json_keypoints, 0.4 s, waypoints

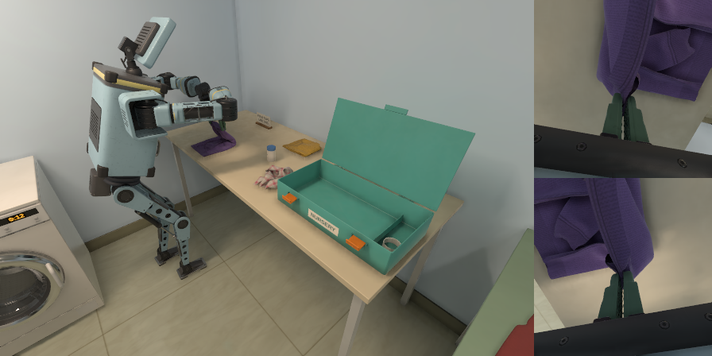R 487 -57 937, 10 -1 -100, 100 0 10, 4. L 485 94 939, 12 0 -99, -99 0 -12, 5. Base. Camera -214 -1409 1547, 51 67 -55, 79 -62 -2
{"right": {"points": [474.9, -56.6, 1056.5, 474.7, -57.3, 935.9, 498.8, -57.2, 938.3]}, "left": {"points": [470.5, 94.0, 1058.4, 472.2, 94.1, 937.8, 497.1, 94.0, 940.7]}, "base": [0.0, 0.0, 0.000]}

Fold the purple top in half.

{"right": {"points": [478.8, -56.8, 1054.8, 477.4, -57.5, 934.1, 502.9, -57.4, 936.6]}, "left": {"points": [474.4, 94.0, 1056.8, 477.0, 94.0, 936.3, 499.1, 94.0, 938.8]}, "base": [0.5, 0.0, 0.001]}
